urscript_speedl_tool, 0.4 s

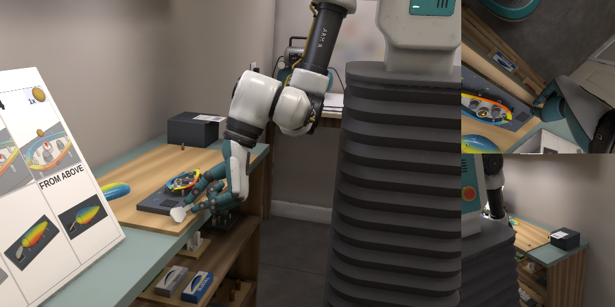R -51 327 772, -82 58 -2, 56 78 -30, 0, tips 16 34 126, 17 51 126, 7 44 66, -10 41 59, -22 41 53. Base. Camera 352, 1 28 96, 100 -3 0

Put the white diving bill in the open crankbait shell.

speedl(in_tool([0.000, 0.000, 0.000, 0.00, 0.00, 0.00]), a=5)
rq_move(215)
set_thumb([-0.001, -0.031, 0.000])
set_index([-0.006, 0.044, 0.003])
set_middle([0.000, 0.000, 0.009])
set_ring([0.000, 0.000, 0.005])
set_little([-0.001, -0.003, 0.005])
set_base([0.000, 0.000, 0.000])
